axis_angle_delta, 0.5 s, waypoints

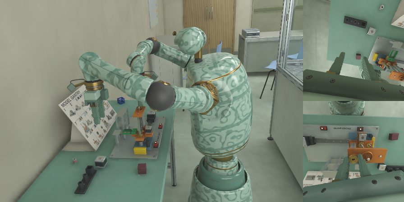R 409 85 231, 0 1 -100, -25 97 1, 24. L 504 386 297, 1 0 -100, 0 -100 0, 46. Base. Camera 142 1220 704, 17 -91 -37, -99 -15 -8

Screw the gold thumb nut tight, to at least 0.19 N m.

right position: 0.0 0.0 0.0; rotation: 0.00 0.00 -1.00 23.2; gripper: 1.3
left position: 0.0 0.0 0.0
base: 0.0 0.0 0.0
